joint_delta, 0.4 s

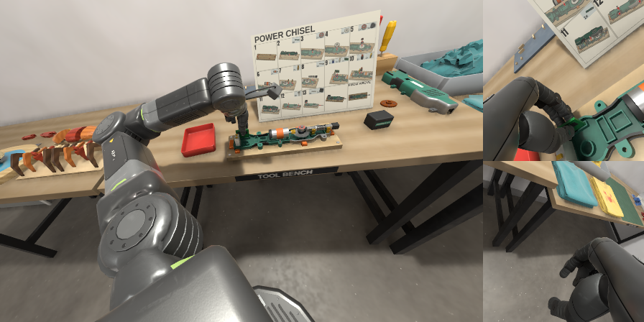R joints 110 68 -58 125 -94 97 -139, 431 -274 154, 2 -9 -100, 98 20 0, 18, tips 15 24 124, 15 70 125, 6 43 74, -10 41 66, -22 39 59. L joints 105 94 -74 133 61 -106 82, 372 464 58, -1 8 -100, -59 -80 -6, 0, tips 15 -40 124, 24 -53 125, 6 -54 125, -10 -43 56, -22 -42 51. Torso joints 158. Base. Head 54 39. Camera 142 70 377, 32 63 -71, 80 -58 -16

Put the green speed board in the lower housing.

R500500500500500500500499t499500500i500500500m500501500r500500499l500500499 L496507497502497512503500t502482492i497511495m499509496r500501500l500500500
